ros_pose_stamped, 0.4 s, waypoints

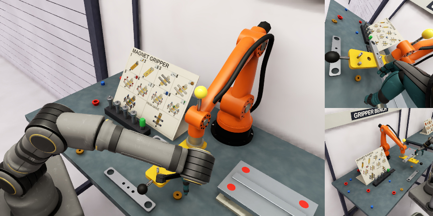R 450 -239 181, 0 0 -100, 60 80 0, 60, tips 13 3 104, 18 75 105, 4 76 105. Base. Camera 146 -597 782, 42 68 -60, 86 -52 1
pose: {position: {x: 0.4501, y: -0.2388, z: 0.1814}, orientation: {x: -0.316, y: -0.949, z: -0.002, w: 0.000}}
gripper: {position: 0.0598}
thumb: {thumb_x: 0.0126, thumb_y: 0.0030, thumb_z: 0.1043}
index: {index_x: 0.0177, index_y: 0.0753, index_z: 0.1055}
middle: {middle_x: 0.0036, middle_y: 0.0755, middle_z: 0.1054}
base: {forward: 0.0000, left: 0.0000, turn_left: 0.000}

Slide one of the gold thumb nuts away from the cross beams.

pose: {position: {x: 0.4503, y: -0.2602, z: 0.1266}, orientation: {x: -0.285, y: -0.959, z: -0.001, w: -0.001}}
gripper: {position: 0.0600}
thumb: {thumb_x: 0.0127, thumb_y: 0.0028, thumb_z: 0.1043}
index: {index_x: 0.0177, index_y: 0.0755, index_z: 0.1054}
middle: {middle_x: 0.0039, middle_y: 0.0754, middle_z: 0.1053}
base: {forward: 0.0006, left: 0.0000, turn_left: 0.000}
